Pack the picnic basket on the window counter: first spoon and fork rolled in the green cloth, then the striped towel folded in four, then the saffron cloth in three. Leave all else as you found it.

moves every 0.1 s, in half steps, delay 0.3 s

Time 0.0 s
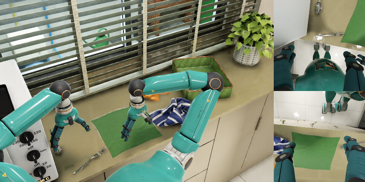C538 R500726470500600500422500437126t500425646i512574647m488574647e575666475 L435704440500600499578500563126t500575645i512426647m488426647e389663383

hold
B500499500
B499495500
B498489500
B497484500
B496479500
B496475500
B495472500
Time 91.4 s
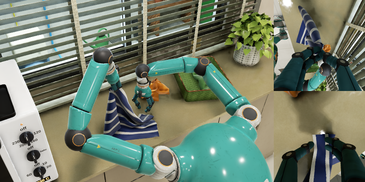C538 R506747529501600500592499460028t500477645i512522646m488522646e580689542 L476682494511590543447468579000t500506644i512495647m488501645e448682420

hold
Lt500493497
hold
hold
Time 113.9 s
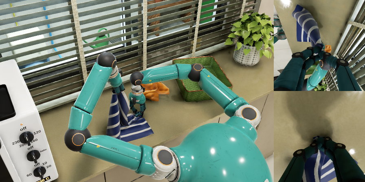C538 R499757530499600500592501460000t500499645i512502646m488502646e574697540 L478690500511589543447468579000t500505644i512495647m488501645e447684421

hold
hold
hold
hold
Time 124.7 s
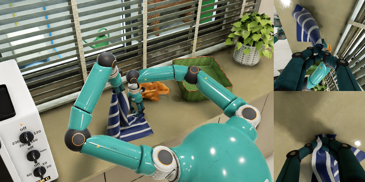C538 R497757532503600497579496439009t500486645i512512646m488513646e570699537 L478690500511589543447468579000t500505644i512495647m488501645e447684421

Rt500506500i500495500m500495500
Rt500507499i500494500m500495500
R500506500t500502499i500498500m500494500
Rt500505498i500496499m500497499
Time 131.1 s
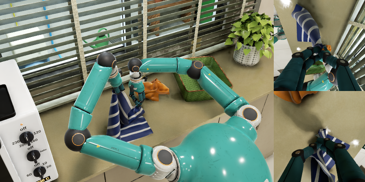C538 R499740532503600498579496439000t500497645i512501645m488508647e572690536 L478690500511589543447468579000t500505644i512495647m488501645e447684421

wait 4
R502490503500502500500 L496500501
R505476506501506502500 L488500501496500501500
R510460510501510502500 L481498502492500503500
R515448513501512502500 L476498506492500503500
R518438517501514502500 L472498506490500503500
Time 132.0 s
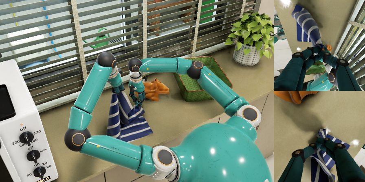C538 R500740533504600498579496439000t500497645i512501645m488508647e572690536 L478690500511589543447468579000t500505644i512495647m488501645e447684421

R518434517504514502500 L469498506488500504500e505490516
R518432517504514502500 L466498506489498506500
R517434519502516503500 L464498505492498506500
R517436522501516504500 L456498506493498508500
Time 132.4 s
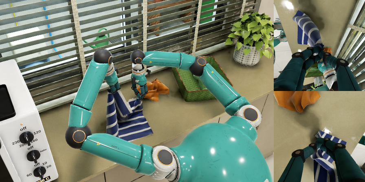C538 R502729536502600498573498432000t500497645i512501645m488508647e575684535 L473690500509592537448473581000t500505644i512495647m488501645e448684424

R517434522502512506500 L448496508496498511500
R517434522503510508500 L439494506498498514500
R516434523502512509500 L434494506499498516500e506488498
R517436525502512509500 L432494507501498517500e507486492
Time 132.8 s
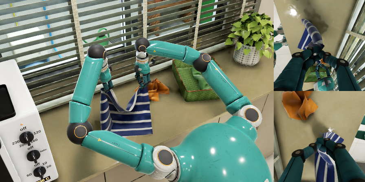C538 R506714540499600500565501424000t500497645i512501645m488508647e578677534 L464689502505595531448476582000t500505644i512495647m488501645e448682428

R517438525503510510500 L432492507501498517500e505492496
R516438523503510510500 L435494507502496516500
R514444522503510508500 L439496506501496514500
R509458515502508506500 L452498504500498513500
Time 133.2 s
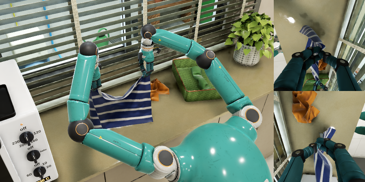C538 R510699545493600502557506418000t500497645i512501645m488508647e581672532 L450688503494595530450471582000t500505644i512495647m488501645e449680428

R507474509501506504500 L471498502
R504486505 L487498503501500504500
R502496503
L500500500
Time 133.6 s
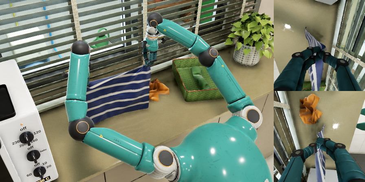C538 R512687550486599505551511415000t500497645i512501645m488508647e583667529 L437687504483594530452466581000t500505644i512495647m488501645e450680429

hold
R500500500
hold
hold
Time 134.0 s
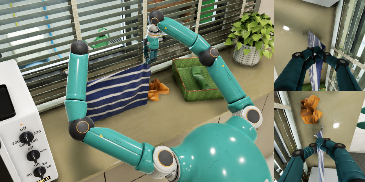C538 R513686550485599505550512414000t500497645i512501645m488508647e583667528 L435687505482593531453464581000t500505644i512495647m488501645e450680429

hold
hold
hold
hold
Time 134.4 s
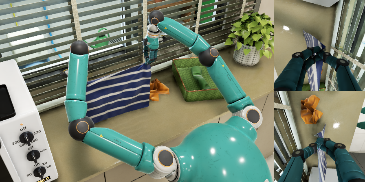C538 R513686550485599505550512414000t500497645i512501645m488508647e583667528 L435687505482593531453464581000t500505644i512495647m488501645e450680429

hold
hold
hold
hold
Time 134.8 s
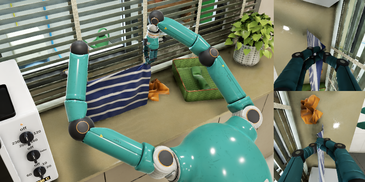C538 R513686550485599505550512414000t500497645i512501645m488508647e583667528 L435687505482593531453464581000t500505644i512495647m488501645e450680429

hold
hold
hold
R495508506 L495510506496500498500
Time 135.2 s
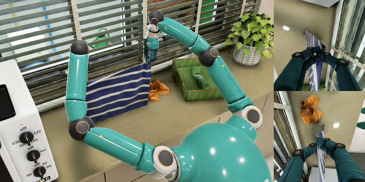C538 R513686550485599505550512414000t500497645i512501645m488508647e583667528 L435687505482593531453464581000t500505644i512495647m488501645e450680429

R493520511502500499500 L493520513491500495500
R495532509499500496500 L496530511487500493500
R500538500497500492500 L500538500487500493500
R510540480496500488500 L511540481488500494500
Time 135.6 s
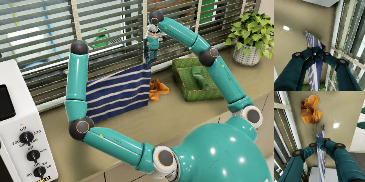C538 R513686551485599505550512414000t500497645i512501645m488508647e582667528 L435687505482594530453465581000t500505644i512495647m488501645e450680430

R519538463495500484500 L522538463491498495500
R526534452493500485500 L529536452492498496500
R528534451494500489500 L529534450495500496500
R529532452498500494500e539498521 L529532450495500496500
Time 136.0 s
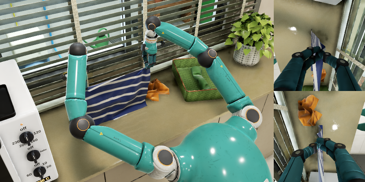C538 R513694550491600504550508414000t500497645i512501645m488508647e583670531 L435695505487597520451476584000t500505644i512495646m488501645e449682432

R529532450e542496518 L529532450492500496500e495508451
R529532450499500498500 L528534451492500496500
R528534451 L529536452494500495500
R526538452 L529538455492500493500
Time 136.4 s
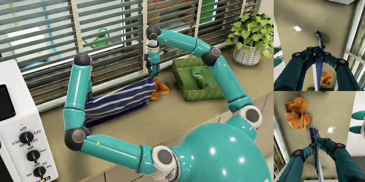C538 R519702540500600501551501414000t500497645i512501645m488508647e589671536 L442703494489598516450481584000t500505644i512495646m488501645e446686421

R527540454 L526540455491500495500
R526540455 L526540455492500496500
R526540455 L526540455494500495500
R526540455 L527540456492500493500
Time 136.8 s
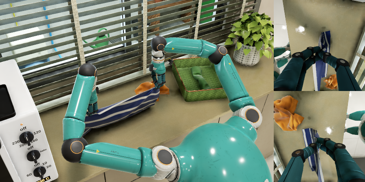C538 R525710529500600501551501414000t500497645i512501645m488508647e597671540 L448711483492599510449487585000t500506644i512495646m488501645e446689411

R526540455 L527540456492500493500
R524540456 L525540458494500495500
R524536459 L522536460494500495500
R518526471e508498501 L517526469495500496500
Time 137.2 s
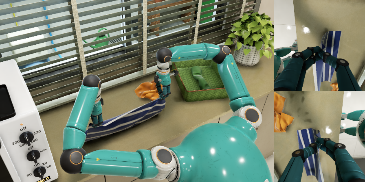C538 R531719519500600501551501414000t500497645i512501645m488508647e602672542 L454720473496600505449494586000t500506644i512495646m488501645e446692402

R511516481 L511516481496500498500
R505508491 L505508491
L502504499499500498500
hold
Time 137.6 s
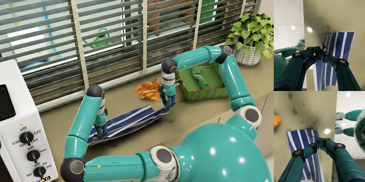C538 R536727510500600501551501414000t500497645i512501645m488508647e604673543 L459728464499600501449499586000t500506644i512495646m488501645e448694394

hold
hold
hold
hold
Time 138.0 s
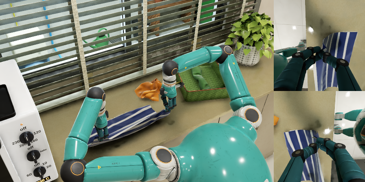C538 R537728509500600501551500414000t500497645i512501645m488508647e604673543 L460729463500600499449500586000t500506644i512495646m488501645e448694393

R502502496 L502500496
R507502489 L506502488
R511504481 L511504481
R513504475 L514506476
R515506471 L516506472
R516506472 L515506473
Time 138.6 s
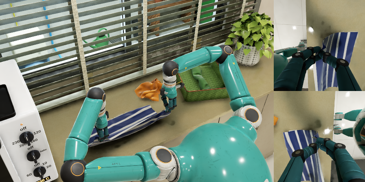C538 R538728508500600501551500414000t500497645i512501645m488508647e604673543 L460729462500600499449500586000t500506644i512495646m488501645e448694392

R513504480 L511504479
R506502488 L507504487
R504502495 L504502495
hold
